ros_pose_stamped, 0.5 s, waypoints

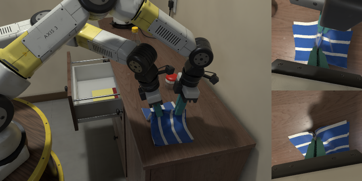R 582 -477 278, -1 16 -99, -76 -64 -10, 4. L 537 -419 278, 26 -15 -95, -77 -63 -11, 4. Camera -87 -698 884, 68 42 -60, 52 -85 0
right_pose: {position: {x: 0.5825, y: -0.4774, z: 0.2780}, orientation: {x: -0.904, y: 0.420, z: 0.039, w: 0.072}}
right_gripper: {position: 0.0038}
left_pose: {position: {x: 0.5375, y: -0.4186, z: 0.2777}, orientation: {x: 0.891, y: -0.429, z: 0.151, w: 0.013}}
left_gripper: {position: 0.0045}

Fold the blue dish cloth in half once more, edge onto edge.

right_pose: {position: {x: 0.6152, y: -0.4932, z: 0.3307}, orientation: {x: -0.818, y: 0.559, z: -0.026, w: 0.137}}
right_gripper: {position: 0.0061}
left_pose: {position: {x: 0.5946, y: -0.4245, z: 0.3307}, orientation: {x: 0.791, y: -0.578, z: 0.199, w: -0.024}}
left_gripper: {position: 0.0058}
